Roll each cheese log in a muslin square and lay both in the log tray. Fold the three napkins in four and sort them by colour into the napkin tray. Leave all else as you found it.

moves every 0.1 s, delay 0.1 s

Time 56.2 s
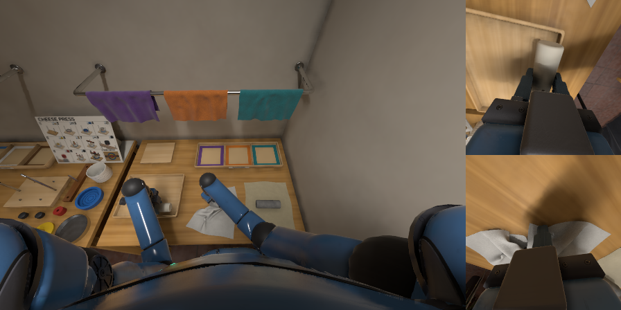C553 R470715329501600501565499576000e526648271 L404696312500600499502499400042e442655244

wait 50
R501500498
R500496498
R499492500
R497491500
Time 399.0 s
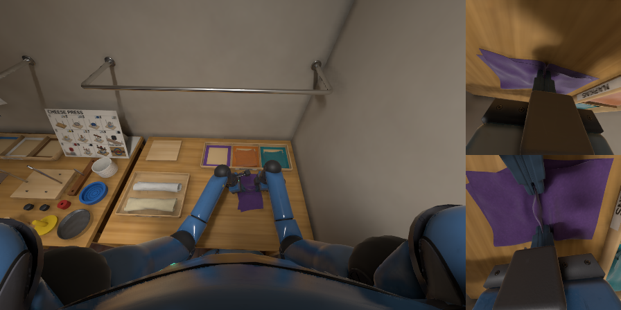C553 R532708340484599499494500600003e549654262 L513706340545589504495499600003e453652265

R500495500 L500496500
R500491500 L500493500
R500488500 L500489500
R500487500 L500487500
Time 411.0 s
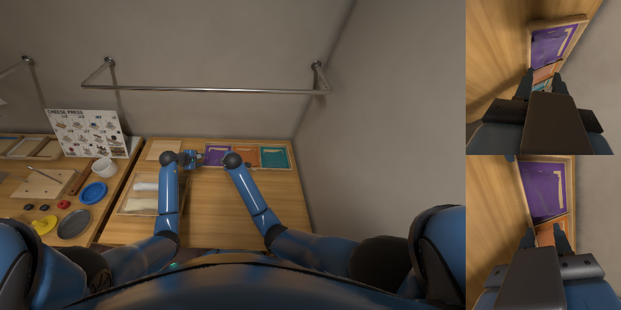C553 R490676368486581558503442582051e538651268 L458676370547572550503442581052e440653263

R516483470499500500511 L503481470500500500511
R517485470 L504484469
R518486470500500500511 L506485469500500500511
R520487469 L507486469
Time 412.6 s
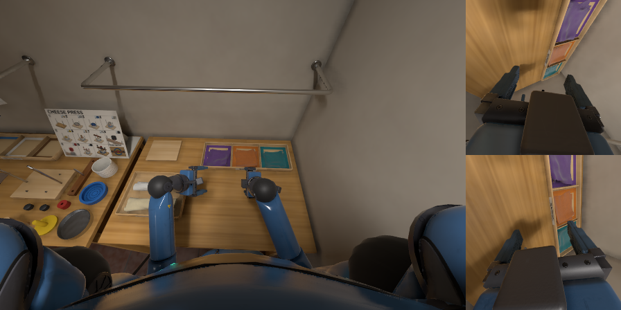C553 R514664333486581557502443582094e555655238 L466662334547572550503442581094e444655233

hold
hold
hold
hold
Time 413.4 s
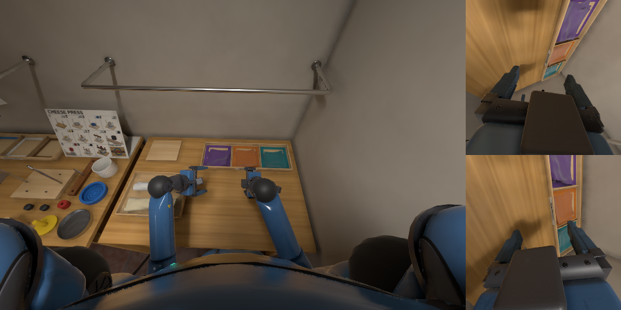C553 R514664334486581557502443582094e554655238 L466662334547572550503442581094e444655233

hold
hold
hold
hold
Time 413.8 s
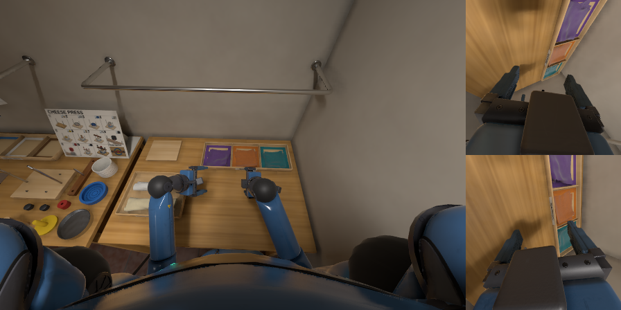C553 R514664334486581557502443582094e554655238 L466662334547572550503442581094e444655233

done
